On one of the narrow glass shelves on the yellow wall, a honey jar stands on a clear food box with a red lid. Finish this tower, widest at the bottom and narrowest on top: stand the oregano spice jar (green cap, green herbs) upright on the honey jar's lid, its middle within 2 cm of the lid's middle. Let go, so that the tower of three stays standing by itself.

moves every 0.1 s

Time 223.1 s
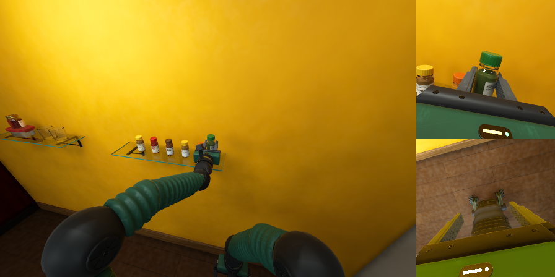C528 R525707310500600500598500479110e539571273 L505589404518500598598500482042e456559276 E512528

L491475472
L490473472
L489472473
L488472475
L486471479500501500500
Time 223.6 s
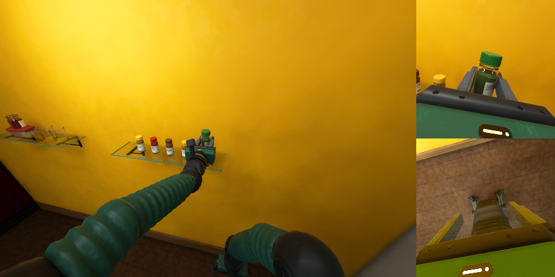C528 R525707310500600500598500479110e539571273 L500577392519500598598500481042e456553256 E512528

L485471483
L486472486
L488473488500500500500
L489475490
L491478491
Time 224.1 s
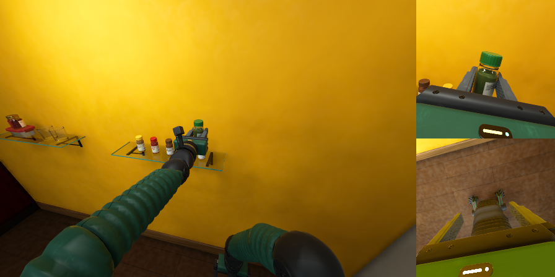C528 R525707310500600500598500479110e539571273 L492562385520500598598500480042e458552243 E512528

L494482493
L496486495
L497492497
hold
hold
hold
